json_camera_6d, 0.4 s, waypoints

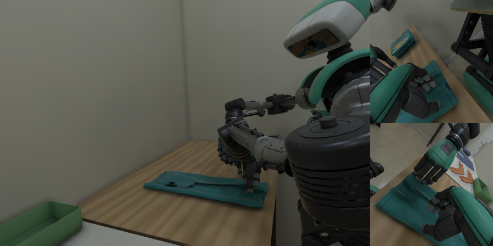R 184 137 833, 4 99 10, -37 11 -92, 28, tips 15 25 125, 21 69 125, 4 69 125, -13 69 122, -27 71 109. L 203 188 686, 9 98 20, -50 21 -84, 29, tips 14 -25 124, 21 -69 125, 4 -69 125, -13 -69 122, -28 -71 109. Base. Camera 1160, -6 -99 -15
{"right": {"position": [0.184, 0.137, 0.833], "rotation": [0.929, 0.005, -0.369, -0.367, 0.110, -0.924], "gripper": 0.028, "thumb": [0.015, 0.025, 0.125], "index": [0.021, 0.069, 0.125], "middle": [0.004, 0.069, 0.125], "ring": [-0.013, 0.069, 0.122], "little": [-0.027, 0.071, 0.109]}, "left": {"position": [0.203, 0.188, 0.686], "rotation": [0.864, 0.022, -0.503, -0.496, 0.215, -0.841], "gripper": 0.029, "thumb": [0.014, -0.025, 0.124], "index": [0.021, -0.069, 0.125], "middle": [0.004, -0.069, 0.125], "ring": [-0.013, -0.069, 0.122], "little": [-0.028, -0.071, 0.109]}, "base": [0.000, 0.000, 0.000]}

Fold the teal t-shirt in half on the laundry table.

{"right": {"position": [0.246, 0.163, 0.817], "rotation": [0.943, -0.010, -0.331, -0.329, 0.093, -0.940], "gripper": 0.030, "thumb": [0.015, 0.025, 0.125], "index": [0.021, 0.069, 0.125], "middle": [0.004, 0.068, 0.125], "ring": [-0.013, 0.069, 0.122], "little": [-0.027, 0.071, 0.109]}, "left": {"position": [0.202, 0.209, 0.676], "rotation": [0.859, 0.031, -0.511, -0.504, 0.233, -0.832], "gripper": 0.029, "thumb": [0.015, -0.025, 0.124], "index": [0.021, -0.069, 0.125], "middle": [0.004, -0.069, 0.125], "ring": [-0.013, -0.069, 0.122], "little": [-0.028, -0.071, 0.109]}, "base": [0.000, 0.000, 0.000]}
